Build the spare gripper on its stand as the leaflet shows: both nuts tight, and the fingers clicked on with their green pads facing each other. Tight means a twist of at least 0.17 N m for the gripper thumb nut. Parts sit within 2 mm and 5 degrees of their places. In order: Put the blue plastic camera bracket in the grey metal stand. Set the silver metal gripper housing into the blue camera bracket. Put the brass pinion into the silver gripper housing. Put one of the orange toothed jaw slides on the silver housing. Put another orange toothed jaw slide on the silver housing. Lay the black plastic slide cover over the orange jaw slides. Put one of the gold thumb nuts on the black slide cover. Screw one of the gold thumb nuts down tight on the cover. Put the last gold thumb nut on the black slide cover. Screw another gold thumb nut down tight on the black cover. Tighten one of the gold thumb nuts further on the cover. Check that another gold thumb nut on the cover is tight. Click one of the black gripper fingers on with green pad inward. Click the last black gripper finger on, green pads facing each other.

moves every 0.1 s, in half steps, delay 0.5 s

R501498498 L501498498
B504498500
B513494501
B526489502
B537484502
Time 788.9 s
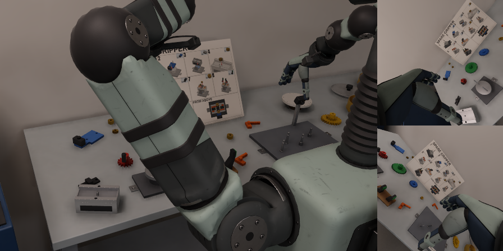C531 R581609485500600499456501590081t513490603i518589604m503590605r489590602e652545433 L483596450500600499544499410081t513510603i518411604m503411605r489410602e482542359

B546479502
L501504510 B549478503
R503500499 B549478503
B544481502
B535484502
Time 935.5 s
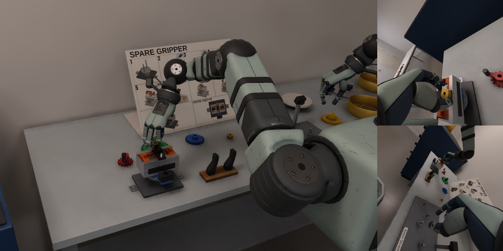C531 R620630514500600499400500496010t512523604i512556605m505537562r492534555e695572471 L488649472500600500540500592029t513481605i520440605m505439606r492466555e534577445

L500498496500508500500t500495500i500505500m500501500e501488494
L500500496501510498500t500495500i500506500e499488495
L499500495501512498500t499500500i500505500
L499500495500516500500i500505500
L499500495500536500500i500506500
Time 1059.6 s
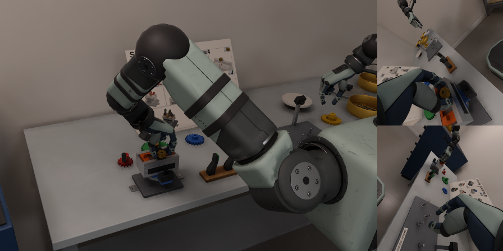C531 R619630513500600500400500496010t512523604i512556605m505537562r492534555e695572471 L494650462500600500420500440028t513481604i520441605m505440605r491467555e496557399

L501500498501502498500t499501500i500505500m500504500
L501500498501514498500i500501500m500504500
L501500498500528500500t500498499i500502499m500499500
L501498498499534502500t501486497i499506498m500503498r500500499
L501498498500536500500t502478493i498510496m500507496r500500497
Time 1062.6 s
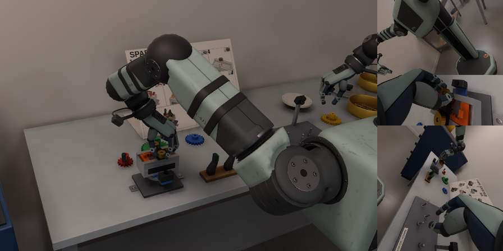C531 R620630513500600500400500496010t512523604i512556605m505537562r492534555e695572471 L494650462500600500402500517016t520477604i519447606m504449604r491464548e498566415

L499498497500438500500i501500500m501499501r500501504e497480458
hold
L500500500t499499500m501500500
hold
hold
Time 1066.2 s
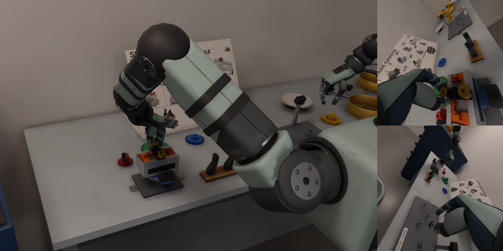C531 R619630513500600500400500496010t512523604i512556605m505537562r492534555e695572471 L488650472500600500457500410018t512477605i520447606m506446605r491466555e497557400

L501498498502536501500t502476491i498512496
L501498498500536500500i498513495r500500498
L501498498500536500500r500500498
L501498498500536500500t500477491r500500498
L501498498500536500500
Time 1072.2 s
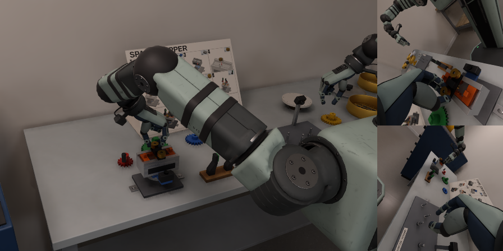C531 R619630513500600500400500496010t512523604i512556605m505537562r492534555e695572471 L489651473500600501402500480012t512475604i521448605m504452604r491464547e494571413

L502498497500444500500t501502499i500497500m500498499
L501500498500412500500t501505500i500495500m501493500r500501503
L501498498501396498500t500505500m501491500r500502505
L499498497501404498500t500503500m501494500r500502506e510460452
L499500497500440500500t499500500i499498500m501498500r500501505
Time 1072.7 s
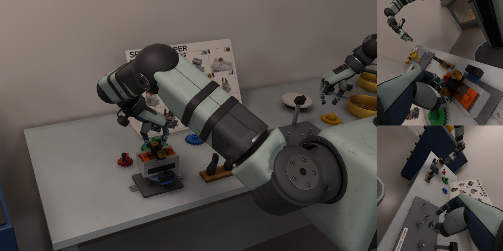C531 R620630513500600500400500496010t512523604i512556605m505537562r492534555e695572471 L489650472500600500405500468017t512477604i521446605m504449605r491464547e494568411

L498500499500476500500t500499500i499499500r500500504
hold
Lt501498501
Lt500499500
hold
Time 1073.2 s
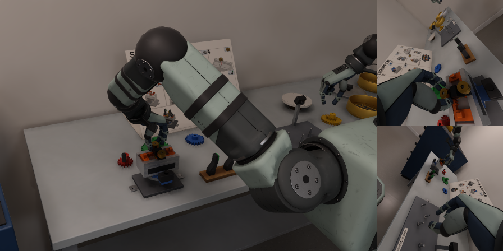C531 R620630513500600500400500496010t512523604i512556605m505537562r492534555e695572471 L489650472500600500453500412029t513482604i521441605m505440605r491466552e496558400

Lt500497500i500503500m500503501
Lt500495500i500505500m500504500
Li500505500m500505500
Lt500495500i500505500m500505500
Lt500501500i500505500m500505500
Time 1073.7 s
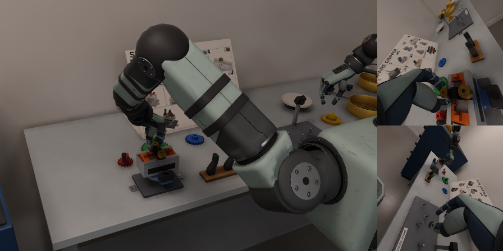C531 R619630513500600500400500496010t512523604i512556605m505537562r492534555e695572471 L488650472500600500457500409028t513481605i520440605m505441605r491466555e496557399

Li500505500m500505500
L501498498500508500500t501498500i500501500m500501500
L499500497500520500500t502486496i499504498m500504497r500500499
L500500496500530500500t503475491i499509496m499508495r500500497
L502498497500534500500t503470488i498513495m499512494
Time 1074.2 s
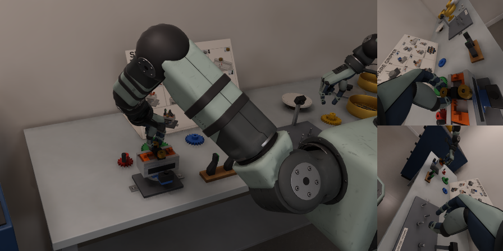C531 R619630513500600500400500496010t512523604i512556605m505537562r492534555e695572471 L488650472500600500457500410018t512477605i520446605m505446605r491466555e496557399

L501498498500534500500t501480493i498510496m500509496
L503496499502534501500t501482494i498510497m500508497r500500498
L504498498502534501500t500481493i498511496m500508497r500500498
L502498497500532500500t499481494i499510497r500500498
L502498497500534500500t499479492i498511496m500508496r500500498
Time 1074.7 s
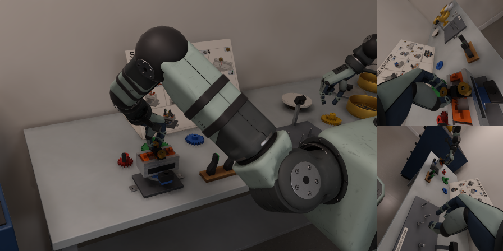C531 R619630513500600500400500496010t512523604i512556605m505537562r492534555e695572471 L488650472500600500443500417015t513475604i520448605m505448605r491466553e495560402

L502498497499534502500t498476491i498512496m500509496r500499498
L502498497499534502500t498474489i498514495m500510495r500499498
L502498497500534500500r500499498
L502498497500526500500t496475489i498515494
Lt494475489r500499499
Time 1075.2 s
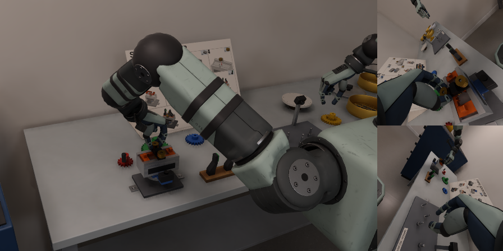C531 R619630513500600500400500496010t512523604i512556605m505537562r492534555e695572471 L488650472500600500421500438014t515475604i520448605m505449605r491466550e494564406

L503496495500504500500
hold
Lt492476489
L503496495500506500500
L503496495500516500500t491476489
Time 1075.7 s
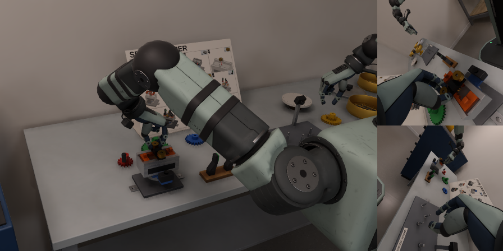C531 R619630513500600500400500496010t512523604i512556605m505537562r492534555e695572471 L488651473500600500408500462012t518473604i520447605m504450604r491465548e494568410

L502496497500522500500
L502496497502526501500
L502496497502520501500t490476489m501509496
L502498497500512500500
hold
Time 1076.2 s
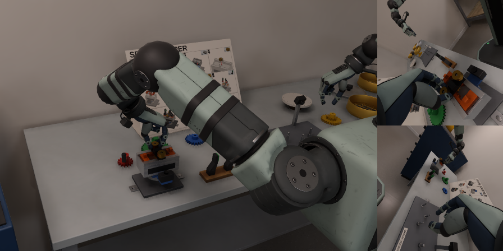C531 R619630513500600500400500496010t512523604i512556605m505537562r492534555e695572471 L489650472500600500406500465012t518474604i520447605m504450604r491464547e494569411

Lt489476489i498514495
hold
L502498497500498500500t496488496i498507498m500505498
L503498495500494500500t501500500i499500500m499500500
L503498495500492500500i499499500m500499500
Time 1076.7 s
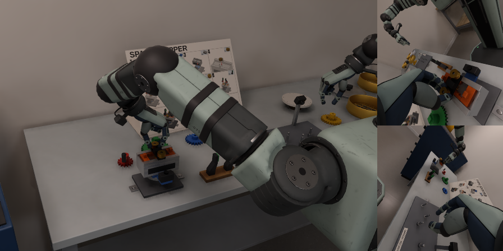C531 R619630513500600500400500496010t512523604i512556605m505537562r492534555e695572471 L489650472500600500402500479012t517474604i520448605m505449605r491464547e494571413

L502498497500488500500t500500499i500499500
L500498496500486500500i500499500m501499500
L500498496500484500500t500500499i500499500m500499500
L501498498500462500500t500503500i500495500m500495500
L500500500500428500500t498505501i500495500m500493500r500501504
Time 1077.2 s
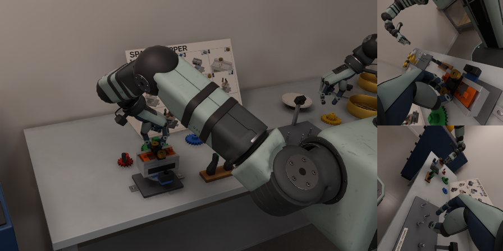C531 R619630513500600500400500496010t512523604i512556605m505537562r492534555e695572471 L489650472500600500403500476016t517476605i520447605m504449605r491464547e494571413

L501498498501404498500t496505501i500495500
L501498498501398498500t497502500r500501504e509452447
L499498497500418500500t498500500r500501504
L499500497500460500500r500501504
L500500500500490500500
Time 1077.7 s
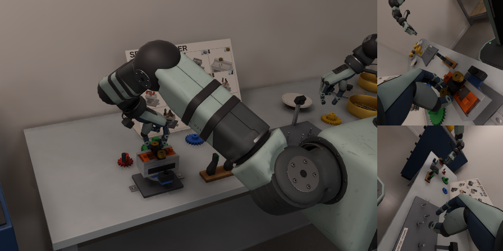C531 R619630513500600500400500496010t512523604i512556605m505537562r492534555e695572471 L489650473500600500416500446024t516479604i520443605m505443605r491464548e494565408

L500500500t500499500
Lr500500501
hold
Lt500498500i500502500m501501500
Lt500495500i500506500m501505500
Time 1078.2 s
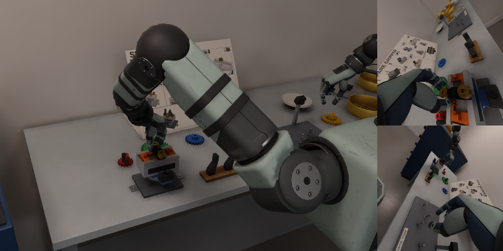C531 R620630513500600500400500496010t512523604i512556605m505537562r492534555e694572471 L488650472500600500457500410029t512482604i520440605m505440605r491466555e496557400

Lm500505500
Lt501495500i500506500m500505500
Lt501498500i500506500m500505500
Lt501501500i500506500m500505500
L501498498502502501500i499501500m500505500
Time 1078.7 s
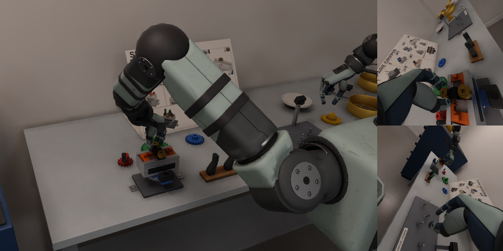C531 R619630513500600500400500496010t512523604i512556605m505537562r492534555e695572471 L488650472500600500457500410025t512480604i520442606m506441605r491466555e496557400

L501498498502514501500t501493499i499504499m500502499
L500498496500528500500t502481495i498508497m499505497r500500498
L499500497500534500500t503473490i498513495m499509495
L501498498500536500500t502475490m499510495r500500497
L501498498499536502500t501475490i497515494m500511495
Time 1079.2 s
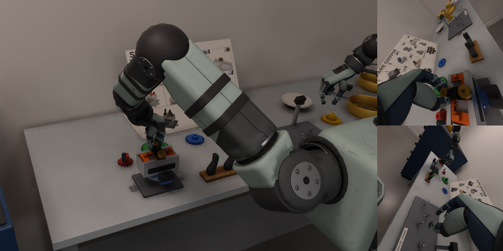C531 R619630513500600500400500496010t512523604i512556605m505537562r492534555e695572471 L488650472500600500457500410017t512478605i521449606m505448606r491466555e496557400

L501498498499536502500t500473489i497517494m500512495r500500498
L501498498502536501500i496517493r500500498
L501498498502536501500t498473488r500500498
L502498497500536500500r500500498
L499498497500536500500
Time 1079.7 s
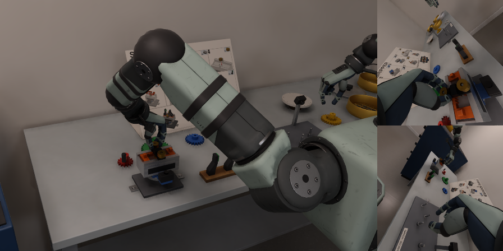C531 R619630513500600500400500496010t512523604i512556605m505537562r492534555e695572471 L488650472500600500435500424013t515474604i521449606m504449605r491466553e495560402

L498498499500536500500t495473488r500499498
L498498499500536500500
L499498497502536501500t492474488i499517493r500499498
L499498497502534501500
L499498497500522500500t489475489r500499499
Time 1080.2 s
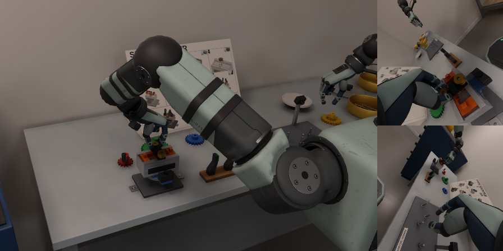C531 R620630513500600500400500496010t512523604i512556605m505537562r492534555e695572471 L489650472500600500414500450012t517474604i518449606m504450605r491466550e494565407

Lt487475489m501511494r500499499
hold
Lt486475488
Lt492480492i499512496m500509496
L497498501502496501500t496493498i500503499m499504499
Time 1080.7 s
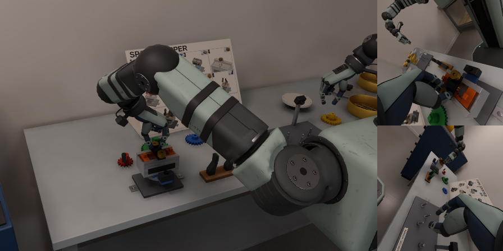C531 R620630513500600500400500496010t512523604i512556605m505537562r492534555e695572471 L489650472500600500402500479010t520473604i519449606m504450605r491465547e494571413

L499498502500492500500t501500500i500499500m499501500
L498498499500490500500t500501500i500498500m499500500
L498498499500486500500m500500499
L499498497500484500500t499500500i500499500m500500499
L501498498500476500500t499503500i499498500m500498499
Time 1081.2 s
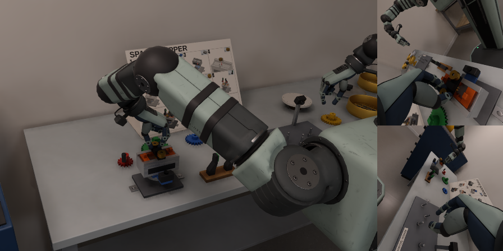C531 R620630513500600500400500496010t512523604i512556605m505537562r492534555e695572471 L489650472500600500402500479011t520473604i520450606m505448605r491464547e494571413

L501498498500446500500t497507500i499492500m500494500r500501503
L501500498500416500500t494508500i500492499m501493500r500501504
L501498498500398500500t493505500i501495499m501495500r500501504e510450445
L501498498500402500500t495501500i501499500r500501505
L499498497500438500500r500501504
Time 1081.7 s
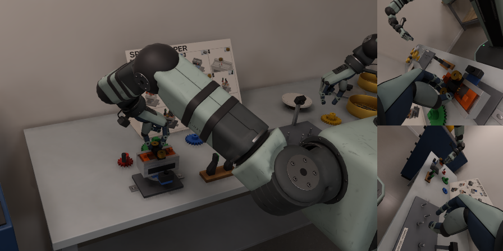C531 R619630513500600500400500496010t512523604i512556605m505537562r492534555e695572471 L489650472500600500406500465017t521476604i519446606m504447605r491464547e494569411

Lt499499500i500501500r500501504
hold
Lt500498500
Lt500499500
L502498497
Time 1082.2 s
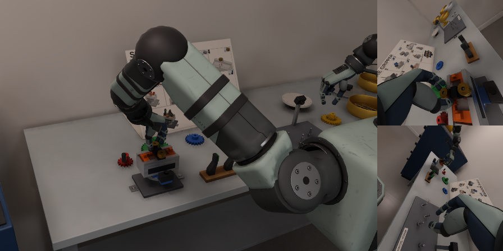C531 R620630513500600500400500496010t512523604i512556605m505537562r492534555e695572471 L489650472500600500454500411030t513482604i520439605m505440605r491466553e496558400

Lt500497500i500503500m500503500
L501500498t500495500i500505500m500504500
Li500505500m500504500
Lt500495500i500505500m500504500
Lt500501500i500505500m500504500
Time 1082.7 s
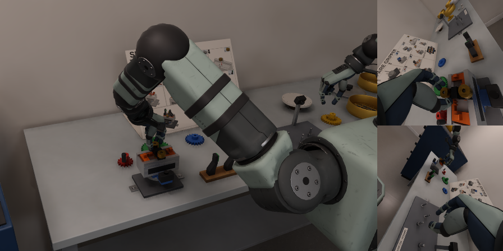C531 R619630513500600500400500496010t512523604i512556605m505537562r492534555e695572471 L488650472500600500457500410028t513481604i520440605m505440605r491466555e496557399

Li500505500m500504500
L501498498500506500500i500501500m500504500
L501500498500520500500m500505500
L499500497502532501500t501498500i500502500m501500500
L500498496502536501500t501488497i499507498m500504498r500500499
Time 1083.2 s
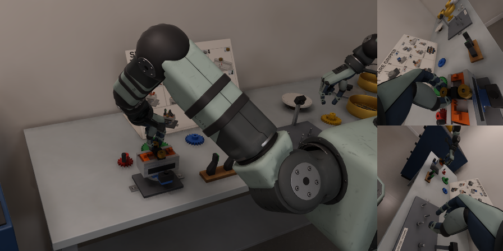C531 R619630513500600500400500496010t512523604i512556605m505537562r492534555e695572471 L488650472500600500457500410019t512477605i520446605m505445605r491466555e496557400

L500498496500536500500t502477493i498512496m499508496r500500497
L500498496500536500500m499509495
L502498497500536500500t501482494m500508496
L502498497500536500500t500480493i498513495m500509496r500500498
L502498497500536500500t499477491i498515494m500509496r500500498
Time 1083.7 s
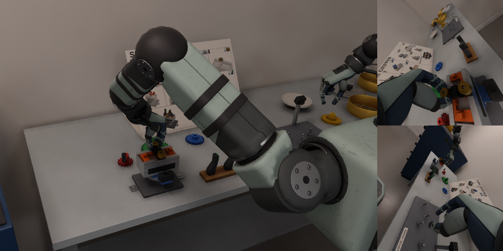C531 R619630513500600500400500496010t512523604i512556605m505537562r492534555e695572471 L488650472499600500440500420016t513477605i520448606m506449605r491466555e495560402

L502498497500536500500t498474489i497516493m500510495r500500498
L502498497500536500500t496475489r500500498
L500498496500536500500i497515494r500500498
L500498496502536501500r500499498
L500498496502536501500
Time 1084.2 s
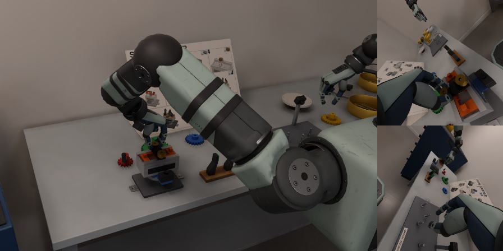C531 R619630513500600500400500496010t512523604i512556605m505537562r492534555e695572471 L489650473500600500419500441013t517475604i520449606m504451604r491466552e494563406

L502498497500528500500
Lt495476490r500499499
L500498496500504500500
Lt493476490r500499499
hold
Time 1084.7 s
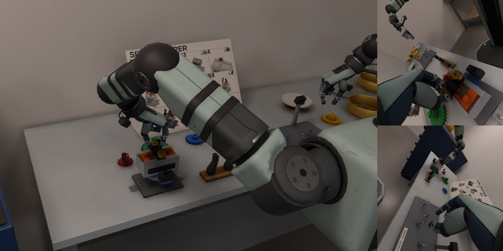C531 R619630513500600500400500496010t512523604i512556605m505537562r492534555e695572471 L489650472500600501404500471012t517474604i521449606m505450604r491466549e494569411

L501498494500498500500t496487496i498508497m500505498
L501498494500496500500t501500500i500500501m500501500
L501498494500492500500t500501500i500499500m500499500
L500498496500488500500
L500498496500484500500t499500499i500499499m500499499
L500498496500482500500t499500500i500499500m500499500
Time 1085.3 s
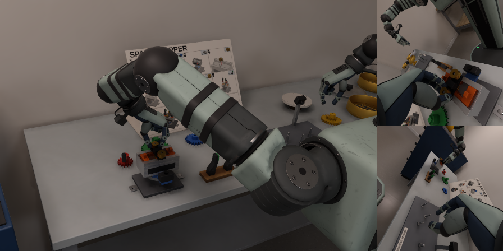C531 R619630513500600500400500496010t512523604i512556605m505537562r492534555e695572471 L489650473500600500402500479012t517475604i521449606m504451604r491464547e494571413

L499498497500462500500t499504500i500494500m500495500r500501501
L501500498500428500500t497506500i499491499m501492500r500501504
L501498498501404498500t496505500i499494499m501492500r500502505
L501498498501396498500t496501500m501496501r500501505
L499498497500420500500i499500501r500501504
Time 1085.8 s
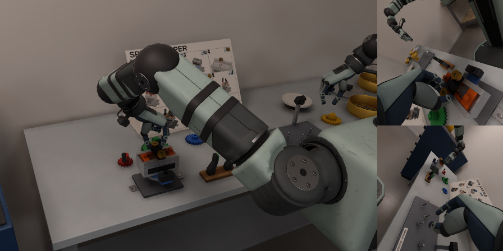C531 R619630513500600500400500496010t512523604i512556605m505537562r492534555e695572471 L489650472500600500405500468017t518477604i522447605m504448604r491464547e494569411

L499500497500460500500r500500503
L500500500
hold
hold
hold
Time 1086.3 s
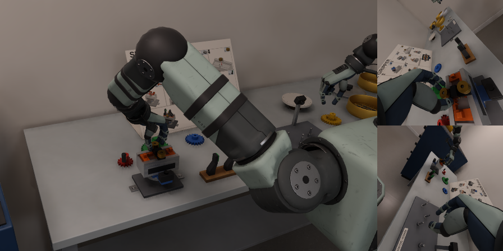C531 R620630513500600500400500496010t512523604i512556605m505537562r492534555e695572471 L489650472500600500453500412030t513482604i520440605m505440605r492466553e497558401

Li500503500m500502500
Lt500496501i500507500m500505500
Lm500505500
Lt500495500i500507500m500506500
Lt501494500i500507500m500506500
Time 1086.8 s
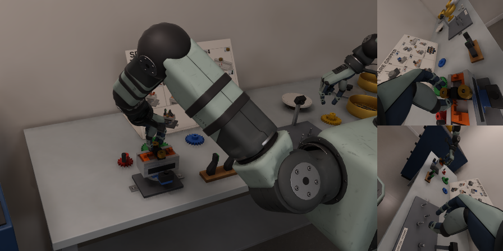C531 R619630513500600500400500496010t512523604i512556605m505537562r492534555e695572471 L488650472500600500457500410029t512482604i520440606m505440605r491466555e497557400

Lt501494500i500507500m500506500
Lt501498499i500503499m500501499
Lt502487496i499507497m500505497r500500499
L499500497t503477492i497512495m499510495r500500498
Lt504470488i497515494m499513494
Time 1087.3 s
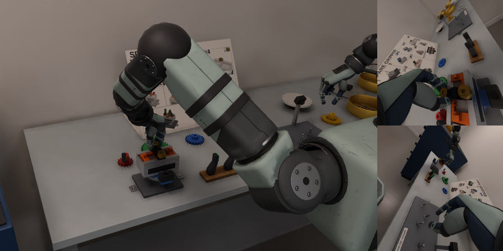C531 R619630513500600500400500496010t512523604i512556605m505537562r492534555e695572471 L489650472500600500457500410018t512478605i520448606m505447606r491466555e497557400

Li497515494r500500498
Li497516494m499513494r500500498
Lr500500498
Lm500513494r500500498
hold
L501498498500512500500i495515493r500500498
L499498497500526500500
